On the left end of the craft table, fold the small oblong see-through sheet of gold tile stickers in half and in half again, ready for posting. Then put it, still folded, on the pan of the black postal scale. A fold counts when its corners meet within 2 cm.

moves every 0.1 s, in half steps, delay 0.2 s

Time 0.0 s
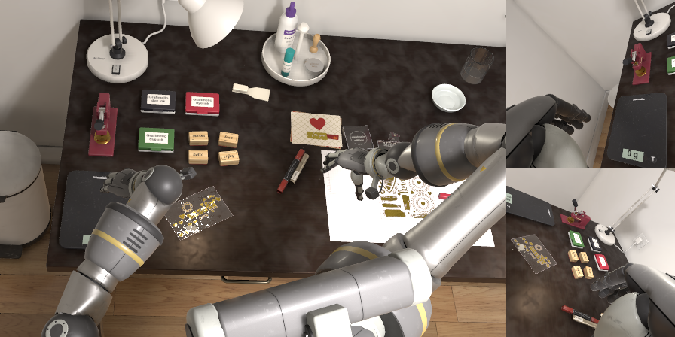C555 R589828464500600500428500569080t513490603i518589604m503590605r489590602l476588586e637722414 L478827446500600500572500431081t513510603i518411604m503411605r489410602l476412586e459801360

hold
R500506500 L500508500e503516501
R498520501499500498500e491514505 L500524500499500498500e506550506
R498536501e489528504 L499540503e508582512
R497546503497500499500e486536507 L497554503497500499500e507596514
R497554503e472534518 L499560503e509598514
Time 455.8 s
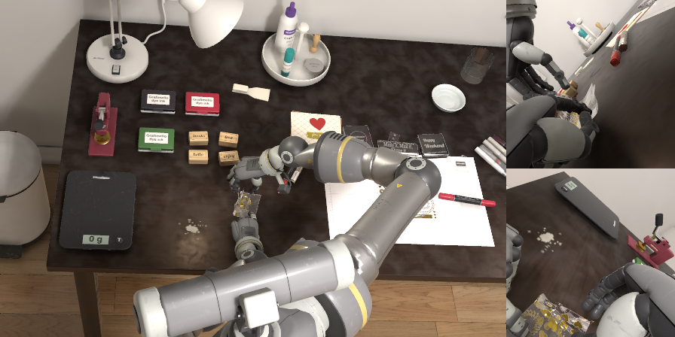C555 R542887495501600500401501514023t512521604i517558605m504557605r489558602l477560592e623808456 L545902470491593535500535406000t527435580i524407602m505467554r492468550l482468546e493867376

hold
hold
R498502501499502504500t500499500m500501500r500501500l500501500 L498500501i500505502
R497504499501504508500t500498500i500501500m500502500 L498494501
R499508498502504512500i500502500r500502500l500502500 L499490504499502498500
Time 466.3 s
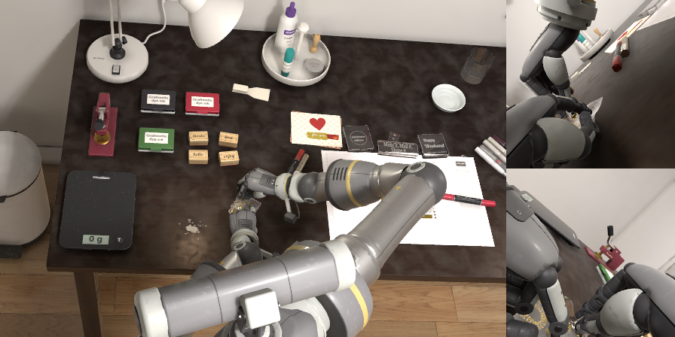C555 R542894493462592514414460531000t512535606i518544606m503542607r489538602l477540592e626808453 L545903476499594535498535406000t527435580i524407602m505467554r492468550l482468546e493865378

hold
Re495498504
R499502503499500498500 Le495500504
R499506503497502492500 L498506501
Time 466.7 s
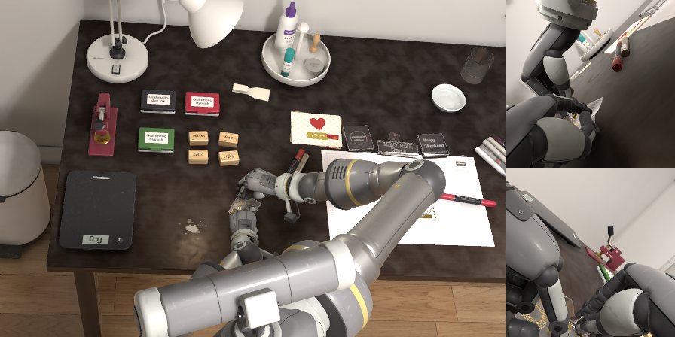C555 R542894493462592514414460531000t512535606i518544606m503542607r489538602l477540592e625808454 L545903475500593535498535407000t527435580i524407602m505467554r492468550l482468546e493866378

R499506503495504487500
R497510503493504481500
R495510504492504477500 Li500505501
R495508504491506475500
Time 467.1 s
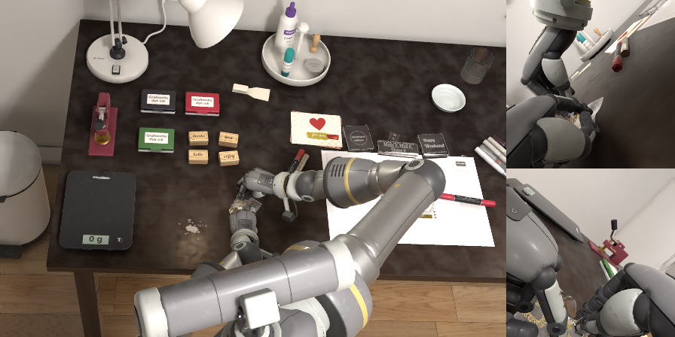C555 R542895493471595512411469534000t512535606i518544606m503542607r489538602l477540592e625808454 L545903476499593536498536407000t527435580i525408602m505467554r492468550l482468546e492865378

R495508504489506476500
R495510504489504474500
R495510504489502474500
R495510504491502474500e492530507 Li499506502
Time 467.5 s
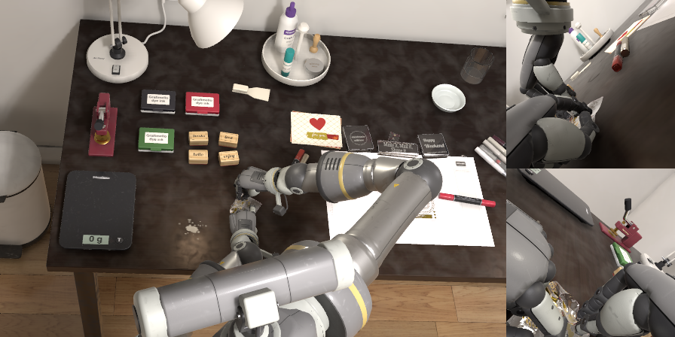C555 R542896494489599505409488539000t512535606i518544606m503542607r489538602l477540592e624809455 L545903476499594535498535407000t527435580i525407602m505467554r492468550l482468546e492865378

R496510501494500477500t502515495i499491496r500501500l500501500
R502510499495502480500t501509497i499496498m500499498r500504500l500504500
R506508500494502489500t501505498i500497499m500500499
R506508500493500492500t501498498i500502499m500504499r500507500l500506500
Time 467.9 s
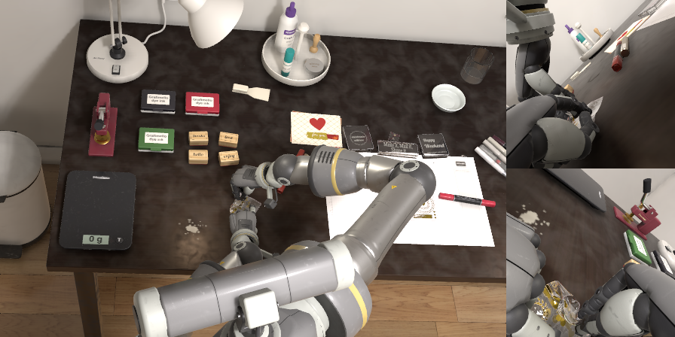C555 R541897494504600501408504540000t512534606i518544606m503542606r489539602l477541592e622813456 L545903475499594535498535406000t527435580i524407602m505467554r492468550l482468546e492865378

R506506500493500492500t501501499i500499500m501500500r500503500l500503500
R506506498493500492500t501499499i500502500m501504500r500505500l500505500
R506506498493500492500i500500499r500502500l500503500
R504506499493500492500t501495499i499504498m500506499r500505500l500505500
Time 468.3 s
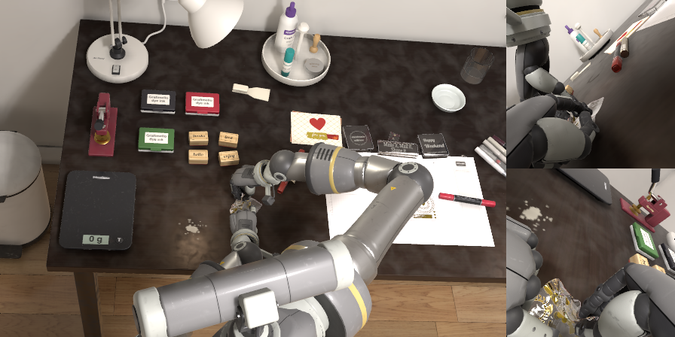C555 R542897494509599496409510540000t512533605i518546606m504545606r489545602l477546591e622815456 L545903475499593536497536407000t527435580i525408602m505467554r492468550l482468546e492865378

R502506499495500491500t500493500i499507498m500509500r500507500l500507500
R502504499497500492500i499507498m500509500
R501504502i500506499m500507500 Li499504502
R499504503499500498500i500504500m499506501
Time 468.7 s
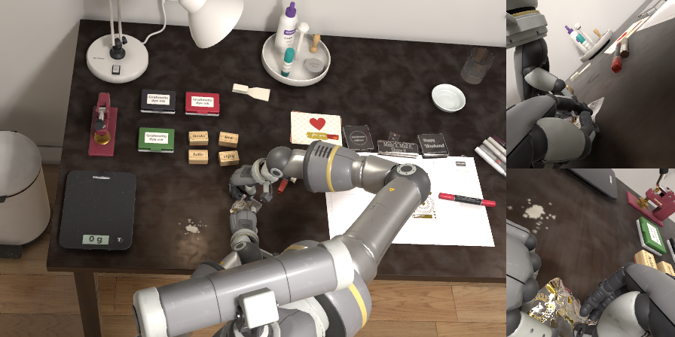C555 R543897493515599492410517539013t513527604i517553603m504552604r489553602l477554592e621817457 L545903475499593536497536407000t527435580i524408602m505467554r492468550l482468546e492865378

R499502503i500503501 Li499504502
Ri500503502m499504502
Ri501502502
R501500502t500498500i501504502m500504502r500502500l500502500
R503496501m500504502 Li499505501
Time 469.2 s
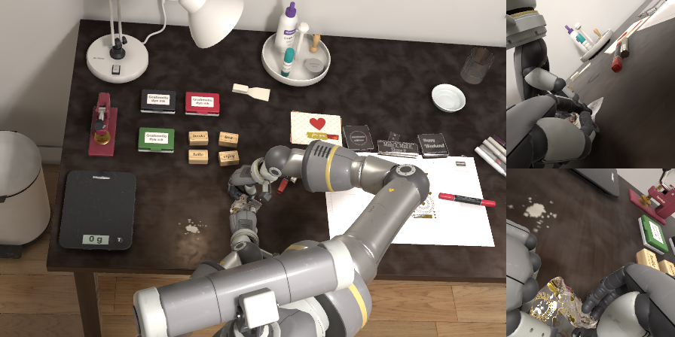C555 R543897493516598492410518539015t513526604i517554604m503554604r489553602l477555592e620817457 L545902475499593536497536407000t527435580i524408602m505467554r492468550l482468546e492865378

R503492501t500496500i500506501m500506502r500503500l500503500
R503488501501500502500i500505501
R501482502502498506500t500497500i500505501m500504501r500503500l500503500
R501478504503494509500i500501500m500499499
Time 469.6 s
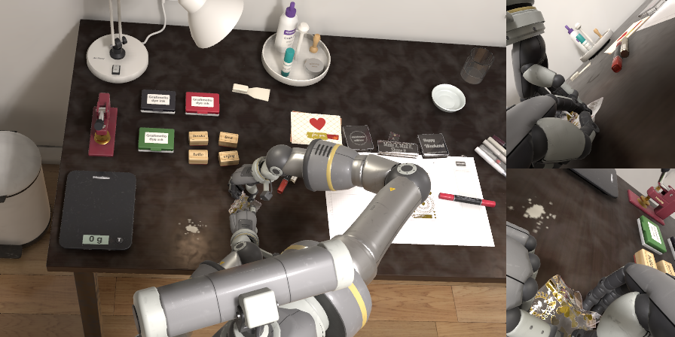C555 R543895493515599492410517539024t513523605i518559606m503560606r489556602l477558592e621815457 L545903476499593535497535407000t527435580i524408602m505467554r492468550l482468546e492865378

R503476508507490513500i500498500m500497499 Li500505502
R507476513508488512500i500497499
R507480514506488511500
R508484516504486511500
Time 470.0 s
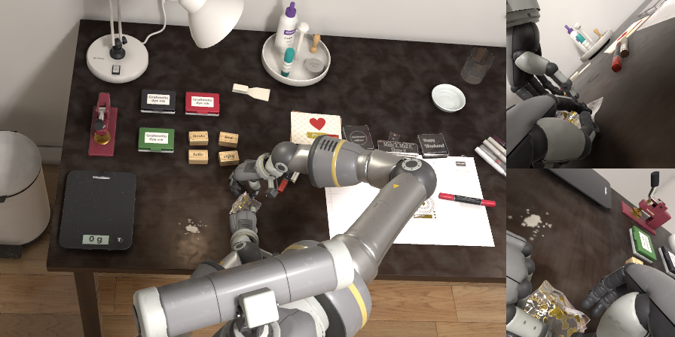C555 R544890495507600497406508534025t512521604i518559606m503559606r489558602l477560591e623808456 L545903476499594535497535407000t527435580i524408602m505467554r492468550l482468546e492865378

R509486518504488511500
R508488516502490506500
R507492513501492502500
R502498506500496500500
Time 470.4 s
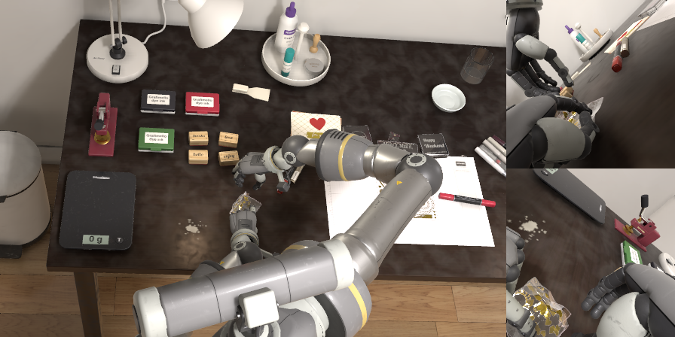C555 R545887498501600500404500526024t512521604i518558605m503558606r489558602l477560591e624805456 L545903476499593535497535407000t527435580i524408602m505467554r492468550l482468546e492865378

hold
hold
R495498491501510502500
R491498480501520504500t500501500i500499500m500498500r500499500l500499500
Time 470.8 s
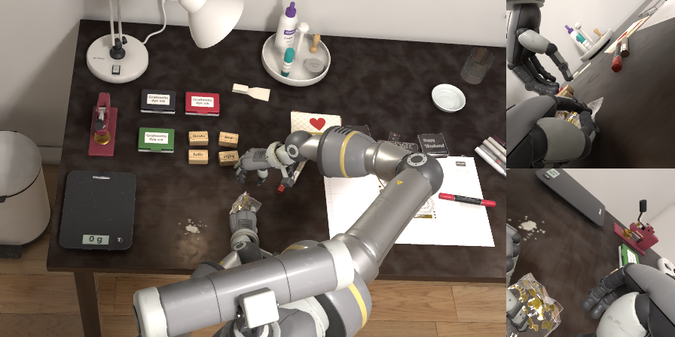C555 R546886499500600500403500524024t512521604i518558605m503558606r489558602l477560591e623805456 L545903476499593536497535407000t527435580i524408602m505467554r492468550l482468546e492865378

R491500474501522504500t500503499
R493502475501522504500t501508498i500497499m500498499r500498500l500498500
R495506479501518504500t500501500i500498500m500499500
R495512485501514504500t500501500i500499500m500499500r500498500l500498500
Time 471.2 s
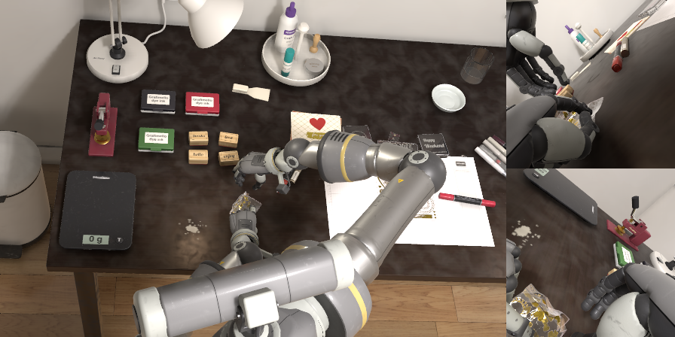C555 R544886494498600502408497539019t513524604i518556605m503556605r489557602l477559592e624800455 L545903476499593536497535407000t527435580i524408602m505467554r492468550l482468546e492865378

R497520492502510506500t500497501i500502501
R499522496502506506500i500501501r500498500
R500522500501504504500t500503500i500499500m500499500r500499500l500499500
R500520500501502504500t500500501m500498500r500499500l500499500
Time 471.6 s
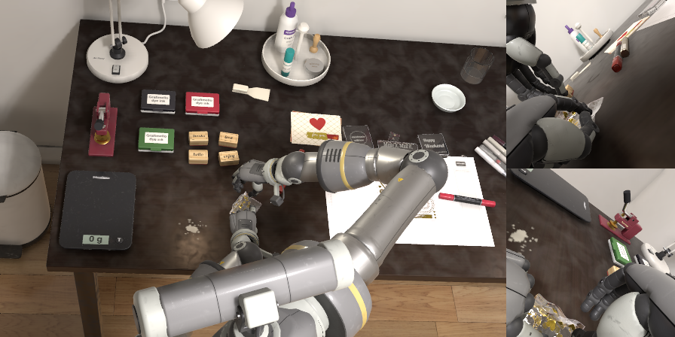C555 R543889492495600503411494545019t513524604i518556605m503555605r489555602l477557592e624801455 L545903476499593536497535407000t527435580i524408602m505467554r492468550l482468546e492865378

R500514500t500501500m500499500 Li499505501
R501510502t500505498i500496499m500498499
Rt499500500i500499500m500499500
Rt500499500
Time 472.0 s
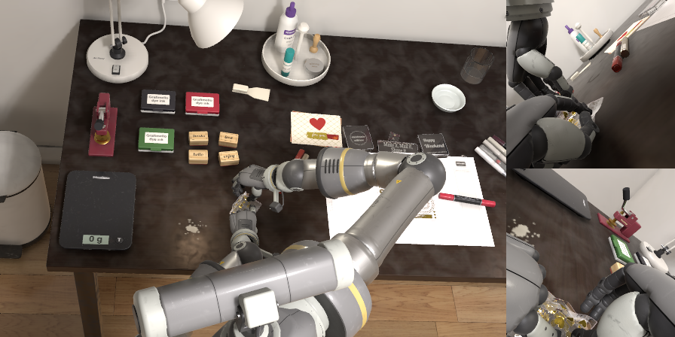C555 R543892492493600504412491546015t513526604i518554605m503554605r489554602l477556592e624804455 L545903476499594535497535407000t527435580i524408602m505467554r492468550l482468546e492865378

R500500500
Li499505502
Rt500500501i500499500m500498500r500498500l500498500
Rt500501500m500499500r500497500l500497500
Rt500504499i500498500m500499500
Rt500502500i500500501m500499500l500499500 Li500505502
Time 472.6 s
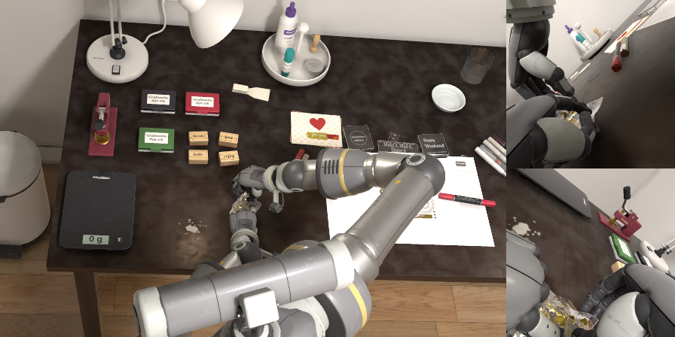C555 R543892492493600504412492546014t513525605i518553605m503552605r489553602l477554592e624804455 L545903476499594535497535407000t527435580i524408602m505467554r492468550l482468546e492865378

Rt500499500i500501500l500499500
Rt500503499i500498499m500498499
Rt500501500i500497500m500499500r500498500
Rt500503500i500496500m500497500r500497500l500497500
Rt500502501i500496501
Rt500502500i500499500m500499500
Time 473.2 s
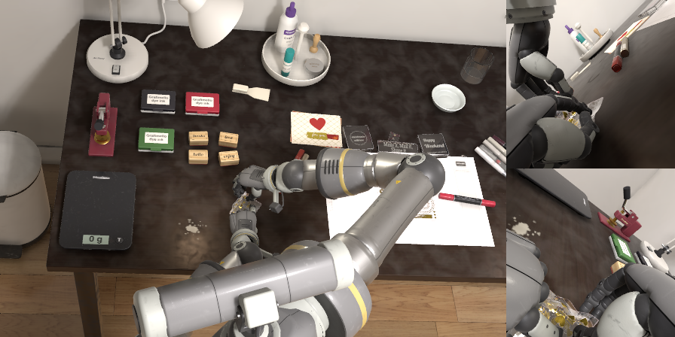C555 R543892492493600504412492546009t513529604i518551605m503550605r489550602l477553592e624804455 L545903476499593535497535407000t527435580i524408602m505467554r492468550l482468546e492865378

Rt500507498i500496498m500498499
Rt500499500i500499499m501500500
Rt500499500i500499500m500499500r500498500l500499500
Rt500501501i500498501m500496500r500495500l500495500
